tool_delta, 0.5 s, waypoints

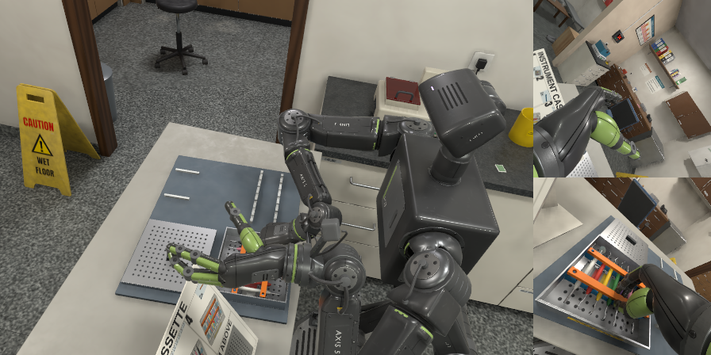R 88 908 634, -5 100 0, -98 -5 17, 9, tips 15 35 124, 24 59 126, 6 60 125, -10 42 56, -22 42 51. L -53 505 405, -74 -3 68, 68 -10 73, 96, tips 15 12 123, 21 -106 124, 4 -106 125, -13 -107 122, -28 -104 102. Base. Camera 1839, 6 69 72, 100 -9 0

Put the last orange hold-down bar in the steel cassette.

R500500503499500500491t501505498i500497499m500498499r500499501l500500500 L500500501500500500500 B500500500
